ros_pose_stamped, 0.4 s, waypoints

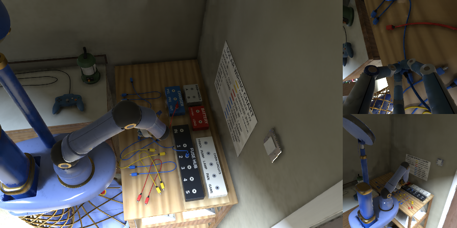R 368 237 843, -31 60 -73, 35 -65 -68, 4, tips 0 -5 142, 12 2 145, -12 2 145. Base. Camera 350 -536 2098, 12 55 -83, 99 -15 4
pose: {position: {x: 0.3680, y: 0.2375, z: 0.8434}, orientation: {x: -0.903, y: -0.226, z: 0.085, w: 0.355}}
gripper: {position: 0.0036}
thumb: {thumb_x: 0.0000, thumb_y: -0.0052, thumb_z: 0.1421}
index: {index_x: 0.0116, index_y: 0.0022, index_z: 0.1451}
middle: {middle_x: -0.0121, middle_y: 0.0023, middle_z: 0.1453}
base: {forward: 0.0000, left: 0.0000, turn_left: 0.000}

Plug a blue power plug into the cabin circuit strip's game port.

pose: {position: {x: 0.3910, y: 0.2091, z: 0.8707}, orientation: {x: -0.905, y: -0.251, z: 0.064, w: 0.338}}
gripper: {position: 0.0007}
thumb: {thumb_x: 0.0000, thumb_y: -0.0032, thumb_z: 0.1411}
index: {index_x: -0.0114, index_y: 0.0002, index_z: 0.1321}
middle: {middle_x: 0.0109, middle_y: -0.0007, middle_z: 0.1323}
base: {forward: 0.0001, left: 0.0000, turn_left: 0.000}
